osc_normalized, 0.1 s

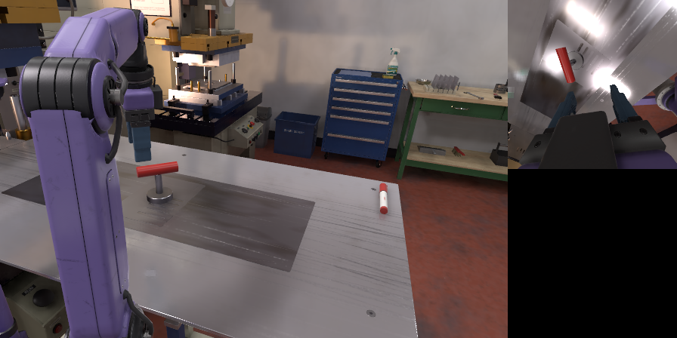R 230 337 168, 0 14 -99, 0 -99 -14, 65. Camera 154 -293 408, 42 80 -42, 90 -44 4

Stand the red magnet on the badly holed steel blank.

done
